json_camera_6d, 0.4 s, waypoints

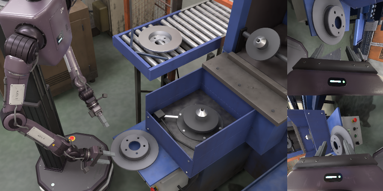R -175 328 1649, 83 22 51, -49 71 50, 55. L -214 167 1792, 53 85 8, 26 -7 -96, 73. Camera 2149, 0 -69 -72
{"right": {"position": [-0.175, 0.328, 1.649], "rotation": [0.252, 0.670, -0.698, -0.493, 0.709, 0.503], "gripper": 0.055}, "left": {"position": [-0.214, 0.167, 1.792], "rotation": [0.810, -0.526, 0.258, 0.260, -0.071, -0.963], "gripper": 0.073}}

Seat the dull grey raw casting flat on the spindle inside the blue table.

{"right": {"position": [-0.175, 0.386, 1.709], "rotation": [0.252, 0.671, -0.698, -0.493, 0.709, 0.504], "gripper": 0.055}, "left": {"position": [-0.214, 0.225, 1.853], "rotation": [0.810, -0.526, 0.258, 0.260, -0.071, -0.963], "gripper": 0.073}}
